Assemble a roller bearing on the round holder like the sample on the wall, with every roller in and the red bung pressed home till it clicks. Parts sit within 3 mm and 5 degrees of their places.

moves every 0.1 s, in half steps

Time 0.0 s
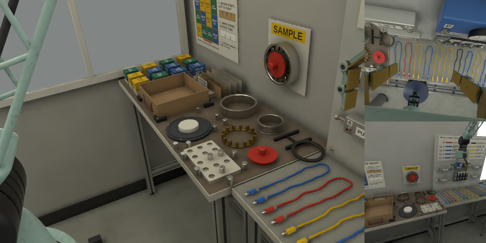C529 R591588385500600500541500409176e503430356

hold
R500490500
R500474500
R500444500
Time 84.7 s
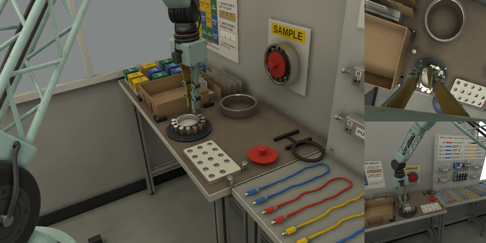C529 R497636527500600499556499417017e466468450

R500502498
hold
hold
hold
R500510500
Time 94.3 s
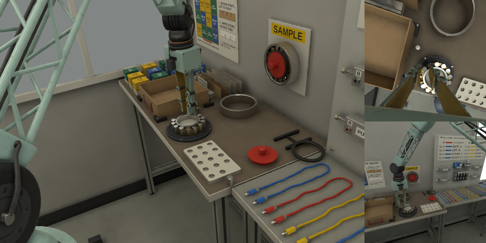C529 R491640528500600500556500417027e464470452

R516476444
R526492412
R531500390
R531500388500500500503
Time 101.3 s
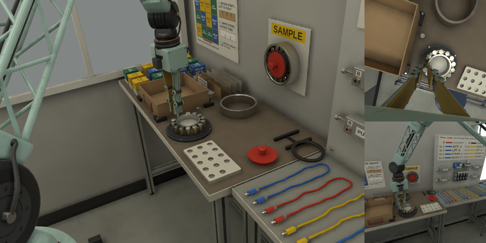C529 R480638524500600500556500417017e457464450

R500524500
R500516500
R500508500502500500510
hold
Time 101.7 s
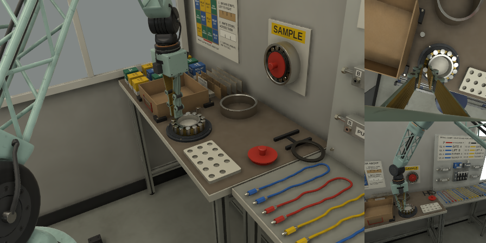C529 R479642524500600500556500417017e457467452

hold
hold
hold
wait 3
R501490502
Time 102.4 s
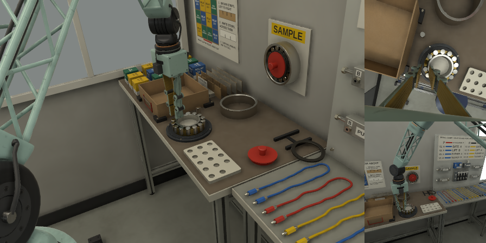C529 R479642524500600500556500417027e457467451

R505480505500498500500
R510478509500486500500
R514488512500474500500
R517496516498466500500
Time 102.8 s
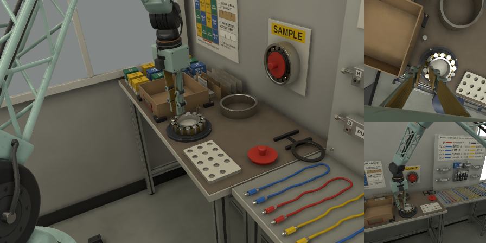C529 R481638526500600500564500423027e458465450

R518500519500462500500
R520502521500462500500
R520504519500464500503
R521502522500462498500
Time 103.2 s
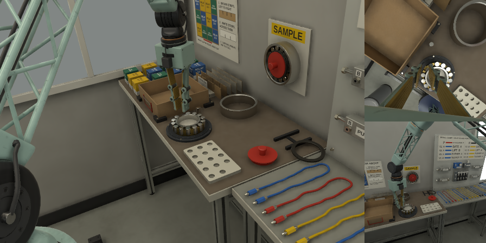C529 R485638529500600500581500441027e460469453

R521502522502462499500
R520500521502464500500
R521502522500464500500
R521502522500462498500
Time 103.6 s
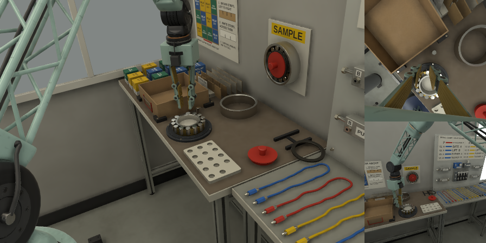C529 R490638535500600499595500469030e463472454

R522502520502462499500
R522502520502464500500
R521502522502464500503
R520504521500462498500
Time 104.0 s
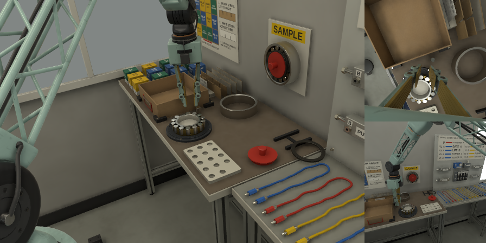C529 R494639539499600500600501497030e465476456

R520502521500462498500
R520502521502464500500
R522502520502464500500
R519504517502464499500
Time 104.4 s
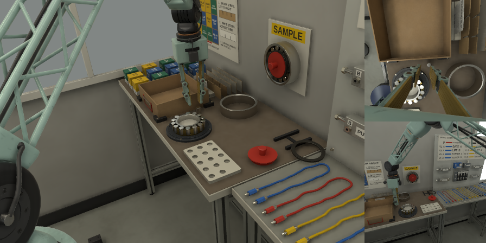C529 R499639544499600499597501525033e467480458

R515508516502466499500
R512512511500478498500
R508516508
R503514503
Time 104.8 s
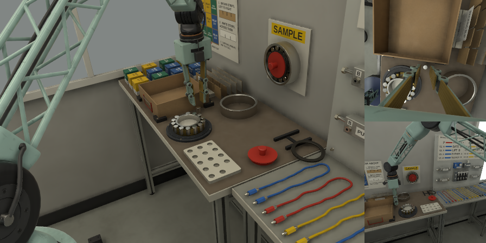C529 R501642546500600499591500541033e469484460

R500508500
hold
hold
hold
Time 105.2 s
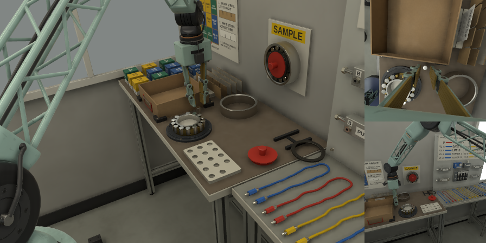C529 R501643546500600500591500541033e469484461

R500510500
R500522502
R500526502
R500520500
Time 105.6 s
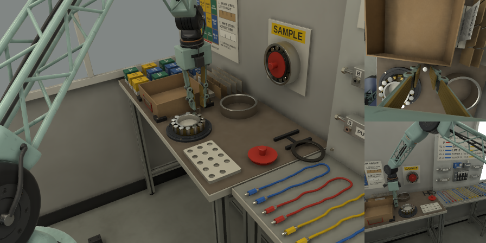C529 R501647547500600500591500541033e469486462

hold
R500502500
hold
R500500500500500500476
hold
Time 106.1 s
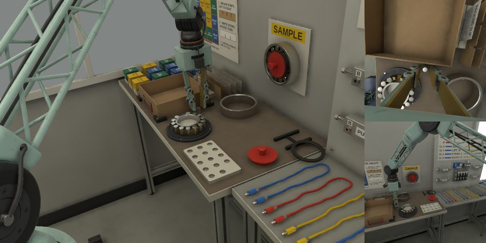C529 R501647547500600500591500541033e469487462

hold
hold
hold
hold
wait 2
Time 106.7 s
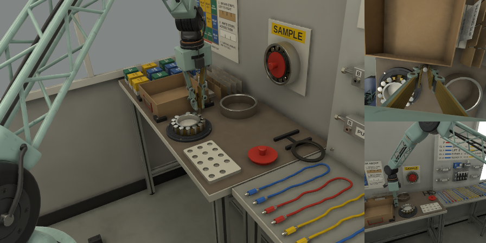C529 R501647547500600500591500541017e469487462

R500486500
R497470497
R487446485
R474436471
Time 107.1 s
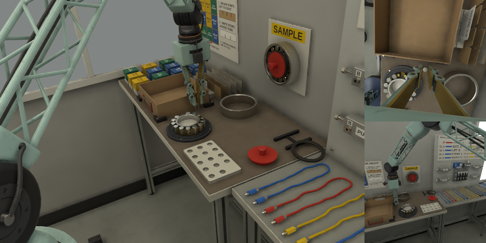C529 R499640545501600501591499541017e468482459

R455448450
R441474436498500501500
R441494436
R452498445
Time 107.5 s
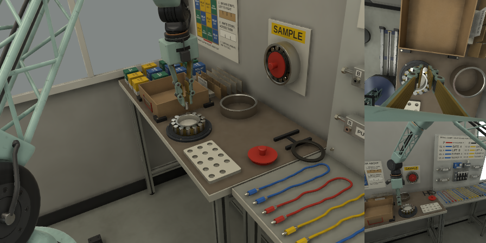C529 R488634532501600502591498541017e461468451

R468504463
R482508479
R492508492
R499504498
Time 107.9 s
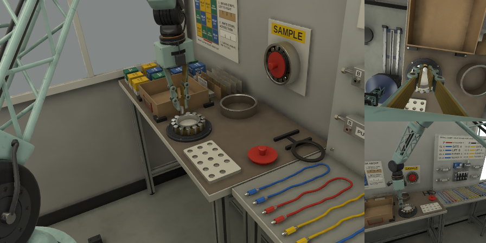C529 R485636527500600500591500541017e459465450

R500502500
hold
hold
hold
R500510502
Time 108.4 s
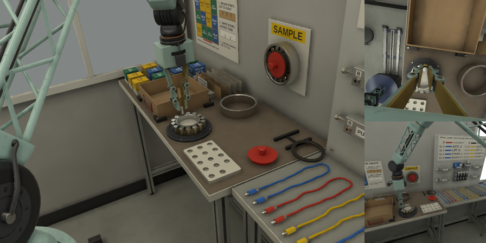C529 R485636527500600500591500541017e459466450

R500520502
R501526502
R500524500
R500518500
